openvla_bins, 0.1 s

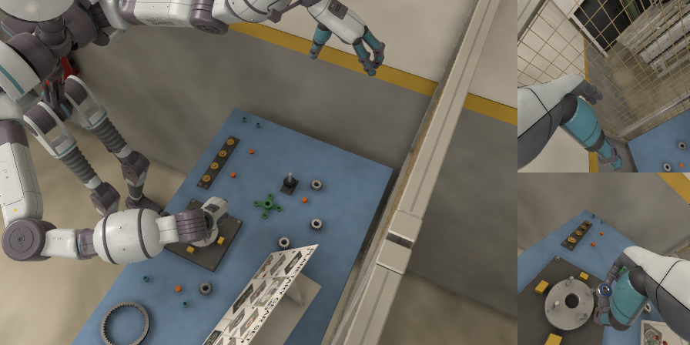R -136 167 1531, 2 54 84, 50 -74 45, 13, tips 24 34 133, 26 80 135, 8 55 79. L 194 -260 1107, 16 45 88, -90 -30 32, 119, tips 21 14 152, 30 -130 154, 6 -130 154. Camera 1458, -1 -54 -84

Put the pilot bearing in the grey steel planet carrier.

120 127 128 128 122 118 0 128 128 128 128 128 128 128 128 128 128 128 128 128 128 128 255 128 128 128 128 128 128 128 128 128
